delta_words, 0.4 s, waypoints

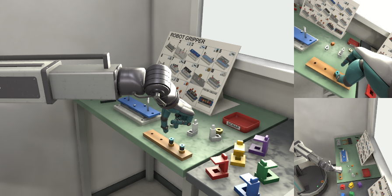R 79 447 855, -14 97 18, 79 0 62, 12, tips 15 25 122, 15 67 123, 6 36 87, -9 31 78, -18 32 70. Base. Camera 529, 0 38 93, 100 0 0

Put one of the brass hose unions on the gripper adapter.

R down 9 cw 1 close 2t500503500i500501500m501500500r500501499l501500500
